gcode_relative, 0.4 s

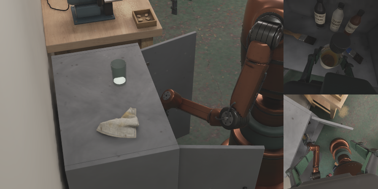R 502 94 1126, 0 0 -100, 0 -100 0, 138. L 547 488 598, 52 52 -68, 71 -70 0, 65. Camera -309 1710 2177, 41 -62 -67, -85 -53 -3

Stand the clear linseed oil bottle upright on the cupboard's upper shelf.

T2 G91 G1 X7.9 Y7.6 Z-9.2 A0.0 B0.0 C0.0 S55.9
